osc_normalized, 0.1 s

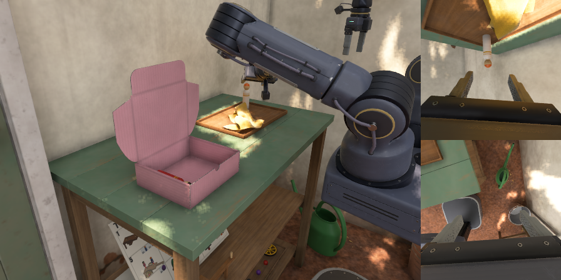R 385 -411 257, 0 0 -100, 0 -100 0, 110. L 593 -67 154, 73 -50 -47, 62 77 13, 68. Base. Camera -128 836 427, 66 -63 -41, -69 -73 0

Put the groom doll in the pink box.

[0.000, 0.000, 0.000, 0.000, 0.000, 0.000, -1.00, 0.043, -0.062, -0.026, -0.059, 0.011, 0.063, -0.18, 0.000, 0.000, 0.000]
